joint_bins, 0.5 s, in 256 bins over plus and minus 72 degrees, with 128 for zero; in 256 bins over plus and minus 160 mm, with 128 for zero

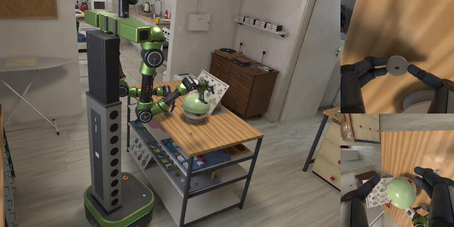R joints 26 -11 142 25 -55 155, 499 -360 329, 62 -12 -78, -78 0 -62, 72, tips 0 -45 146, 12 44 147, -12 44 147. L joints -31 5 87 -29 -64 -129, 509 22 25, 0 -1 -100, 97 23 0, 37, tips 0 28 130, 12 -26 130, -12 -26 131. Torso joints 719. Base. Camera -919 -1412 1093, 63 62 -47, 73 -67 9

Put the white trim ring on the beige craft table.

128 128 128 128 128 128 146 128 128 128 128 128 128 128 128 128 129 128 123 128 134 130 45 128 128 128 128 128 128 128 128 128 128 128 128 128
